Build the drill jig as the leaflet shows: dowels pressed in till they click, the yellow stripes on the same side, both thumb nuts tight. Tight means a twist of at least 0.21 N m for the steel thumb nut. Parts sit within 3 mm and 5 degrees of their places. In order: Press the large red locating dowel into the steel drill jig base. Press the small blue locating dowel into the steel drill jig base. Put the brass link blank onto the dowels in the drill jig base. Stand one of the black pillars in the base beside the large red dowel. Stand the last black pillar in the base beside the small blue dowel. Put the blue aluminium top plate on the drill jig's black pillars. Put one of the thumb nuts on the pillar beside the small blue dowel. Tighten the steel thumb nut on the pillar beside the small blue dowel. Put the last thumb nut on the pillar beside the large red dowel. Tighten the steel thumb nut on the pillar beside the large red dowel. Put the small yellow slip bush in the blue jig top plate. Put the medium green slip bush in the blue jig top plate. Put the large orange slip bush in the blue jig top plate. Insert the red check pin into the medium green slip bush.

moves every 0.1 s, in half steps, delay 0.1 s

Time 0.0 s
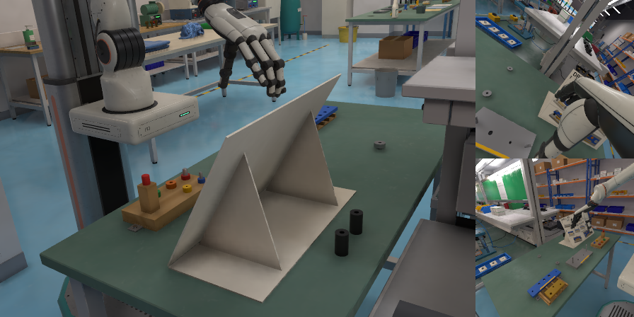C522 R500560518500600500581500441136t521485675i530648677m506649678r482650673l460647646e400454597

hold
R499492502
R497484503
R491472514
R481460529
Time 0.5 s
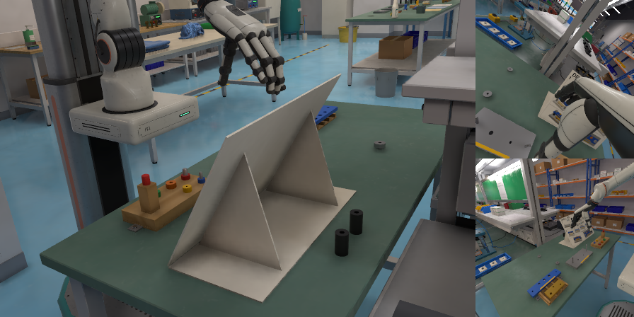C522 R500557519500600500581500441136t521485675i530648677m506649678r482650673l460647646e398454599

R473464545
R471478551
R474490544
R484498528
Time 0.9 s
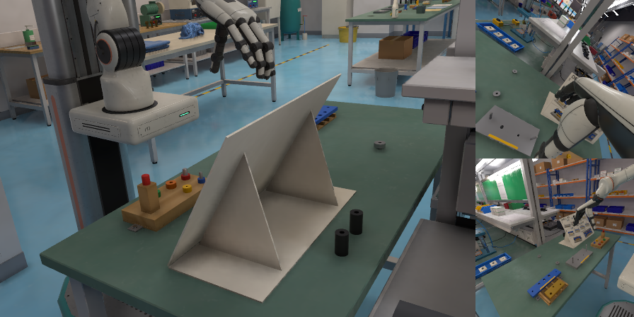C522 R494551529500600499581499441136t521485675i530648677m506649678r482650673l460647646e387458607

R490502515
hold
hold
hold
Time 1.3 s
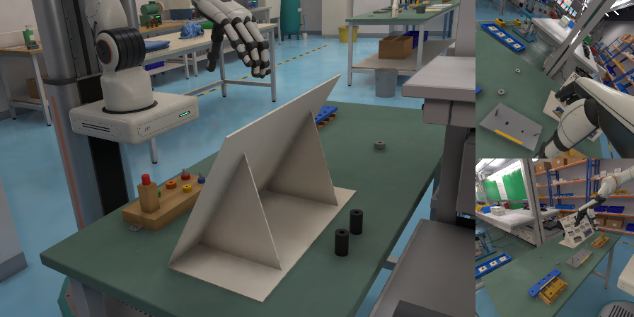C522 R493552531500600500581500441136t521485675i530649677m506649678r482650673l460647646e385458608

B501496500
B504487500
B507475500
B511464500
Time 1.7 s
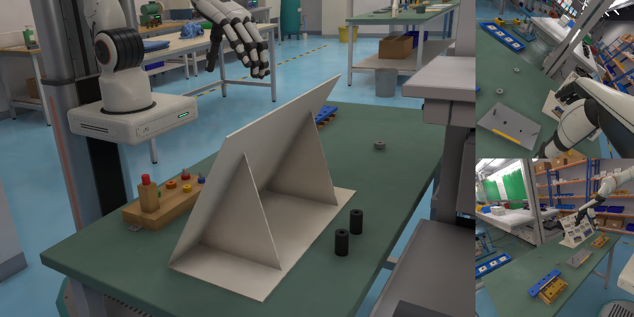C522 R491551526499600499581500441136t521485675i530648677m506649678r482650673l460647646e383458602

B514453500
B516446500
B517442500
B517442500
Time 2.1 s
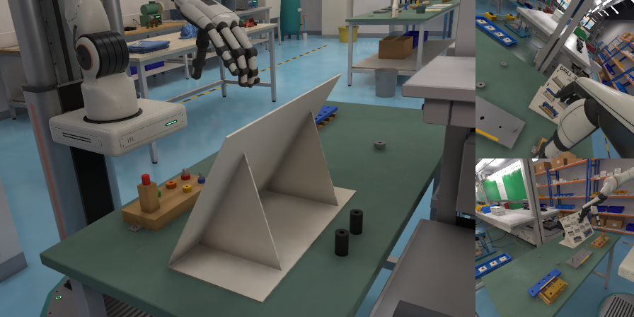C522 R483552503500600500581500441136t521485675i530648677m506649678r482650673l460647646e375458580

B517441500
B516445500
R500498500 B514453500
B511461500
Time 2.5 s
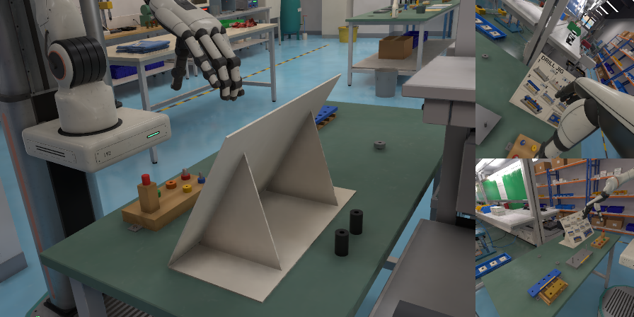C522 R475551479500600500581500441136t521485675i530649677m506649678r482650673l460647646e367458556

B507473500
B504484500
hold
hold
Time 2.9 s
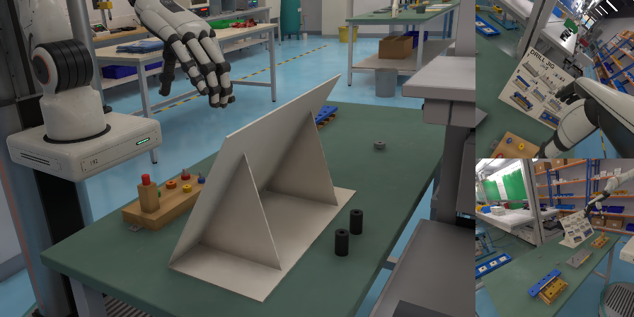C522 R472551471500600500581500441136t521485675i530649677m506649678r482650673l460647646e364458549

hold
hold
hold
Rm500499500
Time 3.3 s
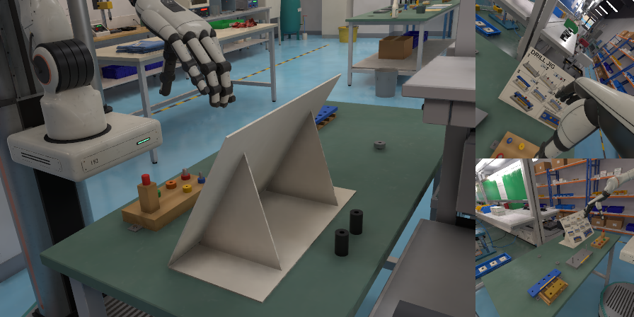C522 R472551472500600500581500441136t521485675i530649677m506649678r482650673l460647646e364458549

Ri498500500m500483501r500491501l500499501
Ri495500500m500438482r500454496l502475509
Ri493500499m502420447r502415462l507431500
Ri494500499m503440437r503426433l510413463
Rm502477455r502463432l506442435
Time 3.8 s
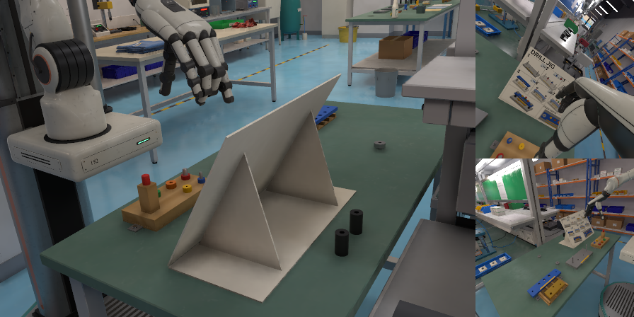C522 R472551472500600500581500441102t521484675i523648676m508566628r484564634l468574642e364458549

Rm501495482r501492462l502482444
Rm501499491r501499487l500500475
Rm501500494r501500497l502500497
Rr501500498l501500497
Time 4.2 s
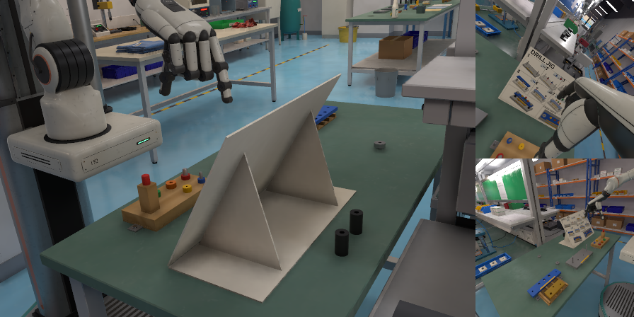C522 R472551472500600500581500441099t521484675i522648676m509561608r486557596l469555588e364458549

Rr500500498
Rl500500498
Rl500500499
hold
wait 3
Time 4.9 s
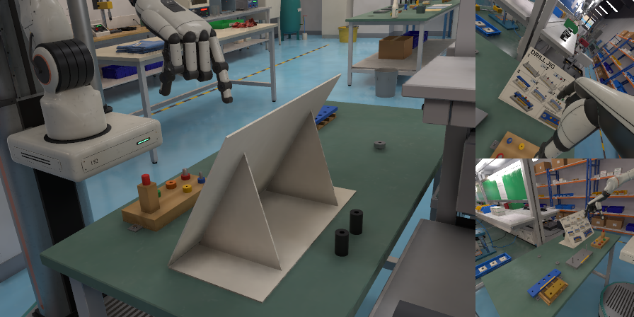C522 R472551472500600500581500441100t521484675i522648676m509562606r486557594l469555585e364458549

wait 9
R499506507t500504501i500489502
R502514517500496500500t500509501i500483502
R510522532500486500500t500512501i500483501
R521526543500478500500t500513500i500487500
R525524544501472498500t500512500i500487500
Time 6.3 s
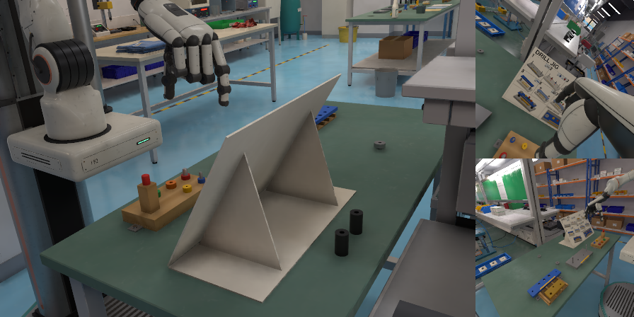C522 R474555477499600500585500447079t522496677i522630678m509562606r486557594l469555585e363458547

R525520539501466498500t500512500i500486500
R523520538501464498500t500513500i500487496
R521520538503466497500t500512500i500488488
R518522538503464497500t500511500i502488480
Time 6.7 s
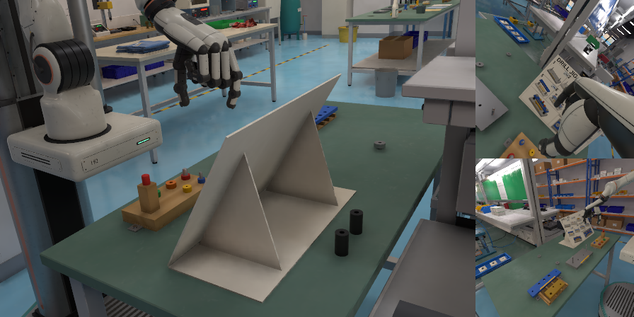C522 R479560486499600499595501470054t522512677i522611675m509562606r486557594l469555585e367457544

R513524537503464497500t500509495i502489484
R508530535501464498500t500510488i502490492
R499534533503464500500t501509483i501490498
R490536525504464498500t500505489i501494500
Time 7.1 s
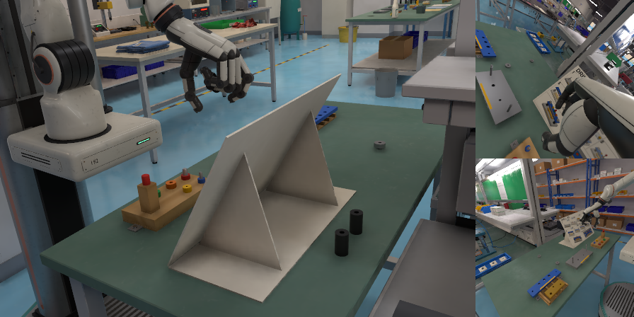C522 R481566494499600499600501497032t522526668i524596657m509562606r486557594l469555585e372455541

R480536517503466497500t501507490i500495500
R473538511501466498500t501511494
R469536506503466500500t502510496
R467536502503464500500t501508499
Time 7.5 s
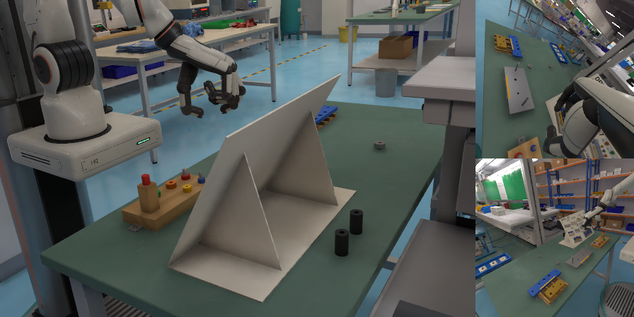C522 R477575498500600499597500524018t523537655i525590657m509561606r486557594l469555585e378454538

R467534496501464498500t501503500
R467534493501466498500t500502500
R465536492502466501500t500498500
R467536493500464503500t500501499i501496499m500500499r500500499l501501499
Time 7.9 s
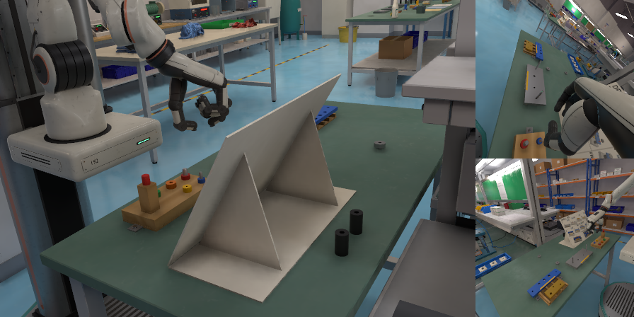C522 R470582498501600500587499550013t524542655i525590657m509561606r486557594l469555585e386454532

R468536492500464503500t500502500i500499500m499500500r500500501l501500500
R469538490500466503500r500500501
R472542490500466503500
R475548492500470503500i500501500
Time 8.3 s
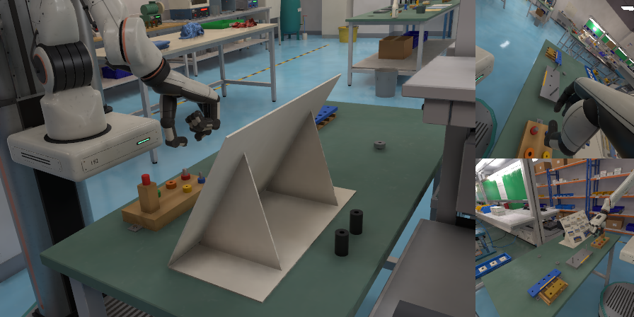C522 R463591496501600500570499571010t524543655i525589657m509561605r486557594l470555585e394455522

R478552492502476501500
R487540494500488500500
R494526498499496502500
R497510500
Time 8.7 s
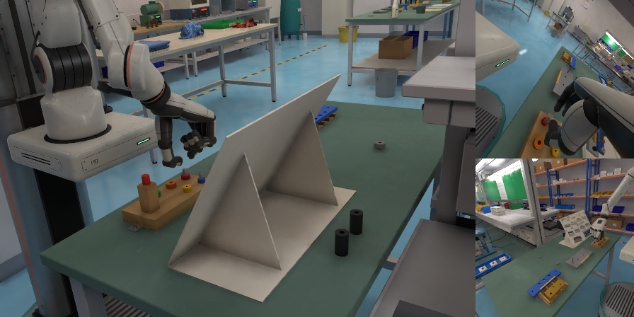C522 R459600495501600501559499581011t524544655i525589657m508561605r486557594l470555585e401457514

hold
hold
R499500502
R497502500
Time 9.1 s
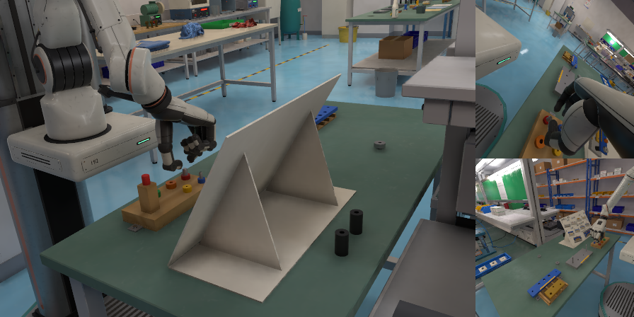C522 R459601495500600501559500581011t524544655i525589657m508561605r486557594l470555585e401457514

R497508500
R496514502499500502500
R496520502
R497520500
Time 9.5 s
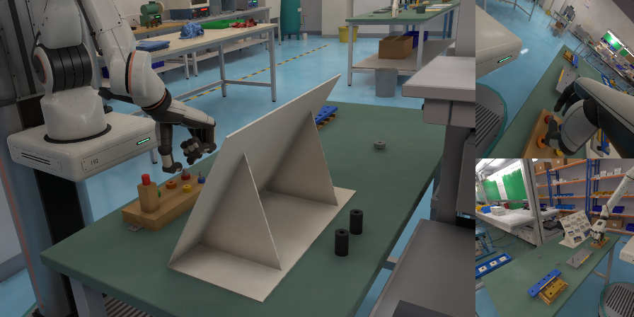C522 R459604495499600500559500581011t524544655i525589657m508561605r486557594l470555585e403458512

R498516499498500499500
R500508500
R499502502
hold
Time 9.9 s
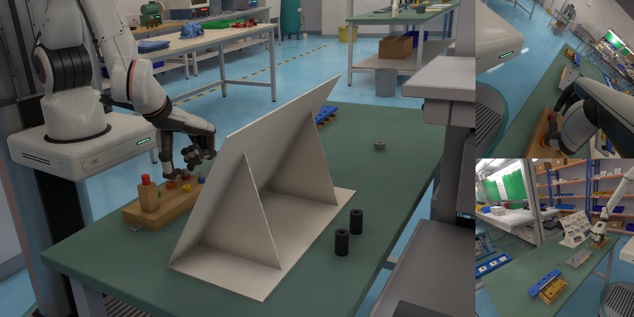C522 R458607495499600500559501581011t524544655i525589657m508561605r486557594l470555585e404458510

Rt500503500i500497500
Rt500505500i500495500
Ri500495500
Rt500504500i500495500
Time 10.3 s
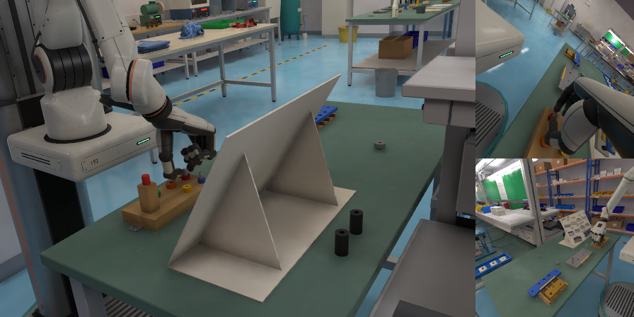C522 R458607495499600500559501581005t524547655i525586657m508561605r486557594l470555585e404458511

Ri501494500
Rt500503500i501494500
Rt500503499i501494499
Rt500499499i500499499
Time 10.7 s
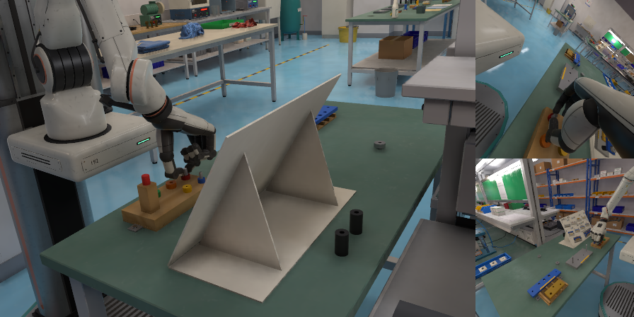C522 R458607495499600500559501581000t524550655i526581658m508561605r486557594l470555585e404458511

Rt500503498i500496497m500501499r500500498l500501498
Rt501507497i501493496m501500496r500500496l501500496
Rt501509496i501491495m501500495r500500496l501500496
Rm500500495r500500496l501501496
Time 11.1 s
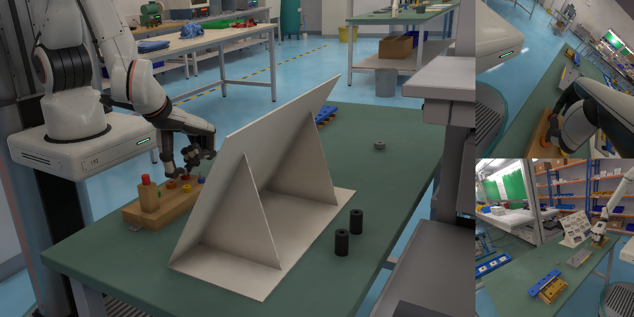C522 R458607495499600500559501581000t524551654i526579656m509561602r486557591l470555582e404458511

Rt501509496i502491496m500500495r500500496l501501496
Rm500500496r500500496
Rm500500496r500501496l500501497
Rm500500496r500501496l500501497
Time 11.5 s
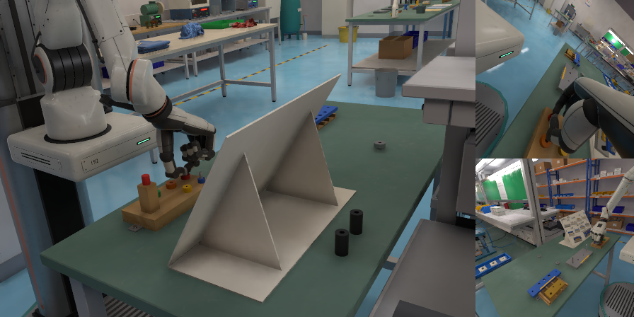C522 R458607495499600500559501581000t524552654i527579656m509562596r486557586l470556578e404458511

Rm500500496r500501496l500501497
Rm500501496r499501497l500501497
hold
Rm500502498r499502498l500501498
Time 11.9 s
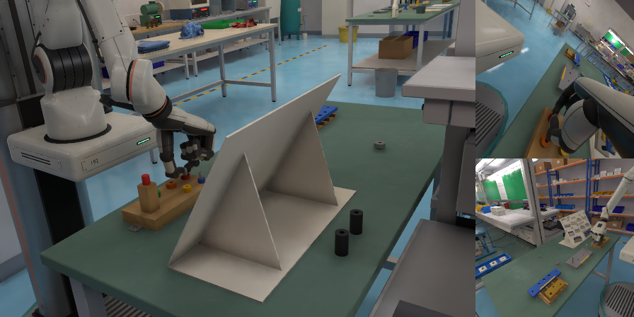C522 R458607495499600500559501581000t524552654i527579656m509562591r486558582l470558574e404458511

hold
hold
R497496500m500500499r500502499
R497492500
R498486499
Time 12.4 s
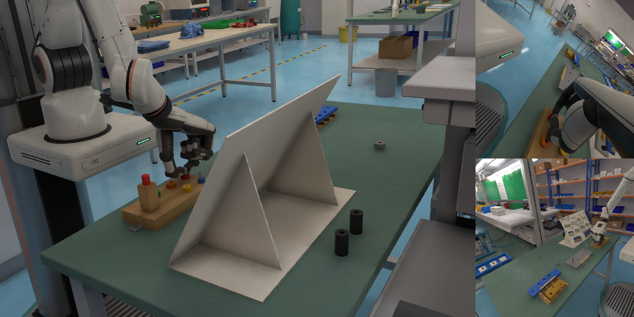C522 R458606495500600500559501581000t524552654i527579656m509564589r486560580l469559572e404458511

R500476500
R505454507
R513434519499504502500
R531432541497510503500
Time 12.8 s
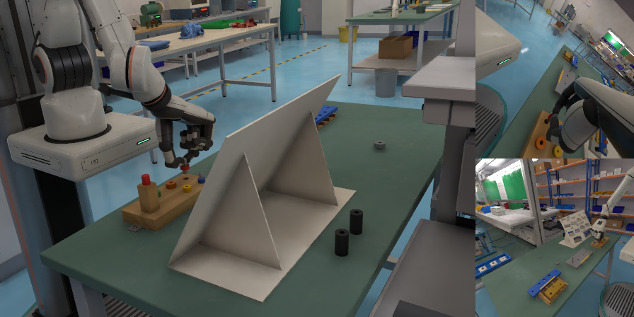C522 R460597497499600499560501580000t524552654i527579656m509564589r486561580l469559572e398455519

R550440562496516505500
R562454575496520505500
R566470578496522505500
R567482582496522505500
